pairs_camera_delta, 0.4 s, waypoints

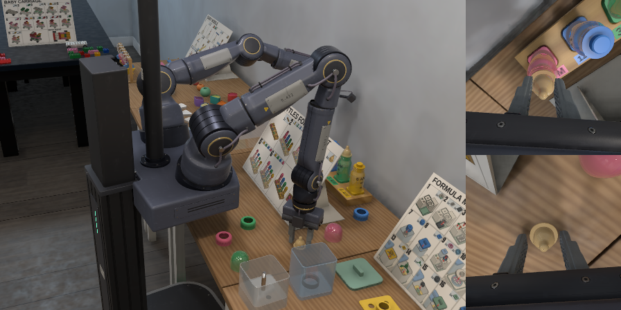R 200 257 1516, -3 88 47, 88 24 -41, 42. L 341 -93 1911, -3 88 47, -39 43 -82, 28. Base. Camera 954, 3 -88 -47

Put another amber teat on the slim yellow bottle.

R: position x=+0 y=+1 z=+1 grip=-20 | L: position x=-1 y=+1 z=+0 rotation rx=-0.1 ry=+0.0 rz=+0.1 grip=-6 | base forward=+0 left=+0 turn_left=+0.0
